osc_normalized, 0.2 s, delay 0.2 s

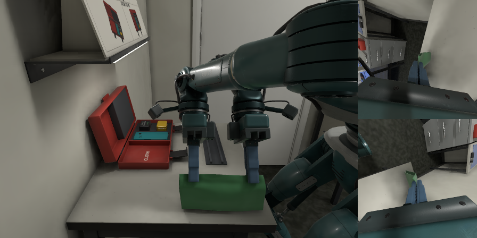R 340 230 81, 0 60 -80, 1 80 60, 2. L 459 226 80, 0 60 -80, 0 -80 -60, 2. Base. Camera 479 593 378, 2 -91 -42, -100 -2 -1

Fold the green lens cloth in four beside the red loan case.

[0.001, -0.054, -0.050, 0.023, -0.001, -0.001, 0.95, -0.003, -0.052, -0.046, 0.016, 0.007, 0.001, 0.94, 0.000, 0.000, 0.000]
